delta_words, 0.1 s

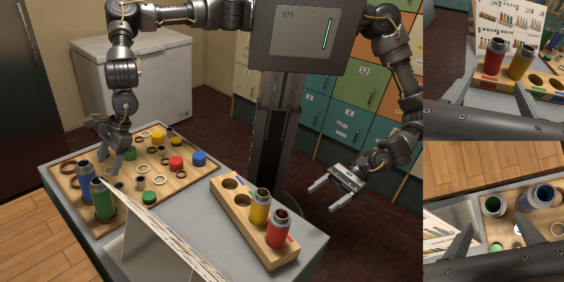R -300 577 684, -30 91 -29, -69 0 73, 74. L 351 619 606, -82 37 -43, -46 0 89, 74. Base. Camera 1550, 2 57 82, 100 -3 0

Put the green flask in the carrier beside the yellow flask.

R left 10 down 13 near 6 cw 1 tipleft 1 L right 1 B500500500
